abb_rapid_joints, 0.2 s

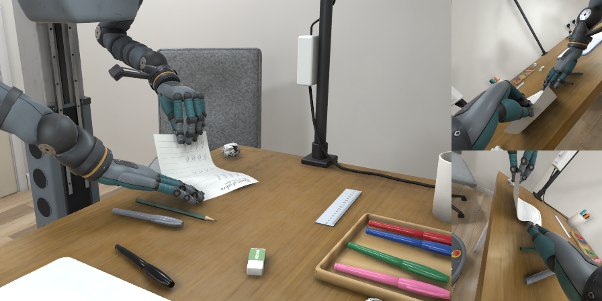R joints 21 60 -71 98 -89 15 127, 319 -154 716, 6 12 -99, 48 87 13, 30, tips 55 104 74, 27 145 96, 4 154 102, -17 144 97, -40 123 85. L joints -47 9 -20 129 5 -19 -9, 261 29 813, 36 -26 -90, -85 31 -43, 0, tips 16 -41 126, 23 -52 126, 4 -52 128, -13 -47 122, -27 -49 110. Torso joints 753. Camera 869 -703 1085, -54 79 -30, 83 56 -2
T_ROB_R: MoveAbsJ [21.1,59.8,-71.2,98.0,-89.0,15.3,126.9], vmax, fine, tool0;
T_ROB_R: g_MoveTo 30.3;
T_ROB_R: Set_thumb [55.3,103.8,74.1];
T_ROB_R: Set_index [27.1,144.6,96.0];
T_ROB_R: Set_middle [4.4,153.7,102.0];
T_ROB_R: Set_ring [-17.3,144.4,97.4];
T_ROB_R: Set_little [-40.4,122.6,84.9];
T_ROB_L: MoveAbsJ [-47.3,8.5,-19.8,128.9,4.8,-19.4,-8.5], vmax, fine, tool0;
T_ROB_L: g_MoveTo 0.0;
T_ROB_L: Set_thumb [15.6,-40.9,126.1];
T_ROB_L: Set_index [22.9,-52.1,126.1];
T_ROB_L: Set_middle [4.4,-51.8,127.7];
T_ROB_L: Set_ring [-12.7,-47.2,121.5];
T_ROB_L: Set_little [-27.1,-49.0,109.6];
Set_torso [752.8];

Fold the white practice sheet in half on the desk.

T_ROB_R: MoveAbsJ [21.7,59.6,-71.6,97.7,-90.4,15.8,128.5], vmax, fine, tool0;
T_ROB_R: g_MoveTo 28.7;
T_ROB_R: Set_thumb [56.0,104.3,74.2];
T_ROB_R: Set_index [27.3,145.5,94.4];
T_ROB_R: Set_middle [4.4,150.1,106.1];
T_ROB_R: Set_little [-40.5,122.6,84.8];
T_ROB_L: MoveAbsJ [-44.0,6.0,-20.4,132.6,2.3,-32.0,-7.1], vmax, fine, tool0;
T_ROB_L: Set_thumb [16.5,-62.3,119.1];
T_ROB_L: Set_index [20.5,-40.4,122.3];
T_ROB_L: Set_middle [4.6,-43.0,123.2];
T_ROB_L: Set_ring [-12.4,-47.3,121.9];
T_ROB_L: Set_little [-27.0,-49.0,109.6];
